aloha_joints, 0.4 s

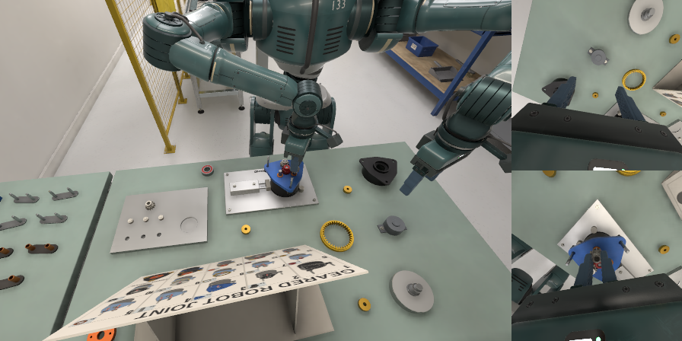R joints 99 19 -110 108 -87 71 18, 383 -28 118, 0 0 -100, 93 -36 0, 15. L joints 110 44 -116 95 -76 78 -103, 490 234 186, -1 1 -100, 50 -86 -1, 73. Torso joints 457. Base. Camera 825 -118 605, -65 -3 -76, -4 100 -1
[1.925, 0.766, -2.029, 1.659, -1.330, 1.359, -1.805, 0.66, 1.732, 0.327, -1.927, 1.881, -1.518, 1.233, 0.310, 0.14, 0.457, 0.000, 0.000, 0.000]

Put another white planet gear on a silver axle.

[1.925, 0.766, -2.029, 1.659, -1.330, 1.359, -1.805, 0.66, 1.707, 0.322, -1.945, 1.873, -1.547, 1.214, 0.316, 0.07, 0.457, 0.000, 0.000, 0.000]
